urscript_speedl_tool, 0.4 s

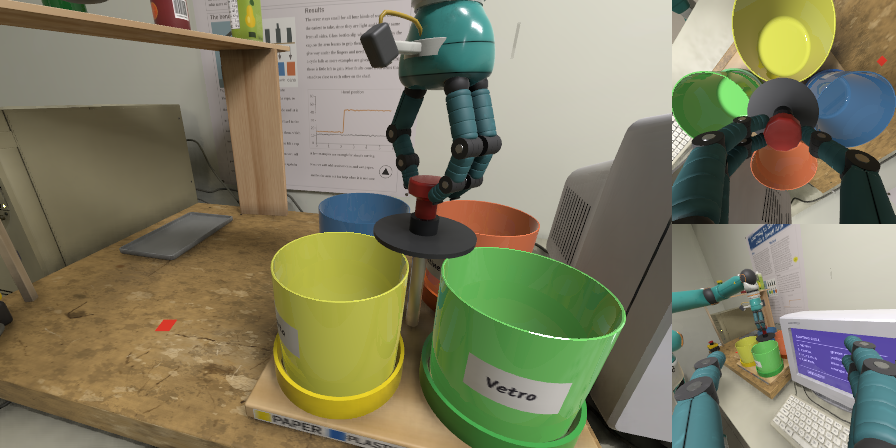R 416 -21 -59, -45 7 89, 89 14 44, 126, tips 0 -75 146, 12 74 147, -12 74 147. L 95 79 299, 2 100 1, -48 0 88, 31, tips 0 25 145, 12 -23 146, -12 -24 146. Base. Head 30 23. Camera 282, 0 39 92, 100 0 0

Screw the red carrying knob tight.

speedl(in_tool([0.000, 0.000, 0.000, 0.00, 0.00, 0.00]), a=5) # right
rq_move(0) # right
set_thumb([0.000, 0.000, 0.000]) # right
set_index([0.000, 0.000, 0.000]) # right
set_middle([0.000, 0.000, 0.000]) # right
speedl(in_tool([0.002, -0.001, 0.000, 0.00, -0.01, 2.08]), a=5) # left
rq_move(222) # left
set_thumb([0.000, 0.000, 0.000]) # left
set_index([0.000, 0.000, 0.000]) # left
set_middle([0.000, 0.000, 0.000]) # left
set_base([0.000, 0.000, 0.000])
set_head([0.00, 0.00])
